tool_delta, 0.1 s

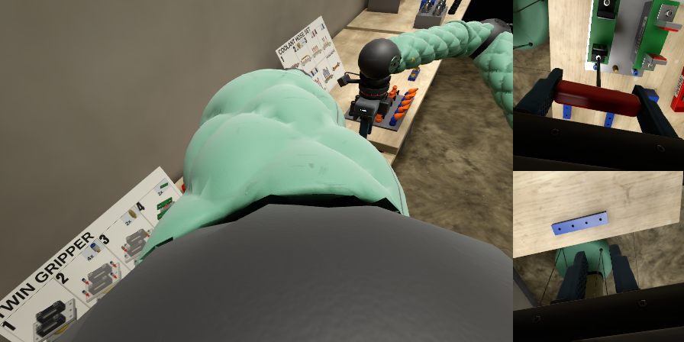R 246 519 649, 0 100 -1, 56 1 83, 28. L 32 474 459, 0 100 0, -78 0 62, 83. Base. Camera 738, -7 70 72, 99 11 0

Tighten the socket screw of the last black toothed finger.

R500500500500500500500 L500501504500500500477 B500500500
